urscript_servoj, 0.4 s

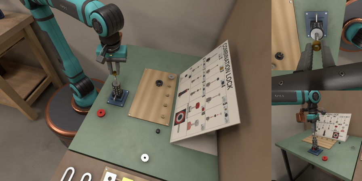R joints 44 -19 109 0 90 -126, 346 -278 187, 0 0 -100, -99 14 0, 18. Camera 406 -769 655, 4 63 -78, 100 -6 0
servoj([0.7725, -0.3312, 1.9031, -0.0002, 1.5735, -2.2071])
rq_move(213)

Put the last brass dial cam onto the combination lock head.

servoj([0.7725, -0.3349, 1.9858, 0.0001, 1.4942, -2.2072])
rq_move(231)
